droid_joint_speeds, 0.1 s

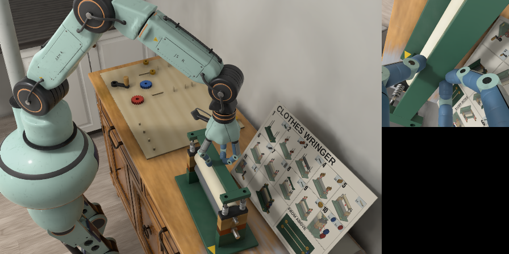R joints 45 30 88 1 58 -43, 384 -393 224, -1 -3 -100, 100 -6 -1, 21, tips 0 -34 146, 2 8 143, -11 7 142. Torso joints 322. Base. Camera -50 -1070 1061, 33 67 -67, 90 -44 1

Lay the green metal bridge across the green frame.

[0.00, 0.05, 0.03, 0.00, -0.09, 0.00, 0.96, 0.000, 0.000, 0.000, 0.000, 0.000, 0.000, 0.000, 0.000, 0.000, 0.000, 0.000, 0.000, 0.00]
